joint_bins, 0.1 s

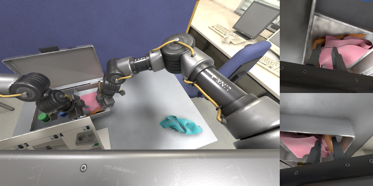R joints 88 -16 -111 81 -42 3 65, 404 222 41, -9 45 -89, -84 -51 -17, 28. L joints 94 60 -123 138 -51 -31 90, 379 302 39, 26 -18 -95, 90 40 17, 28. Torso joints 714. Base. Head 0 56. Camera 121 0 598, 56 0 -83, 0 -100 0

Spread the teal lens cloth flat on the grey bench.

131 129 131 130 126 129 130 65 134 128 129 132 123 132 134 65 128 128 128 128 128 128
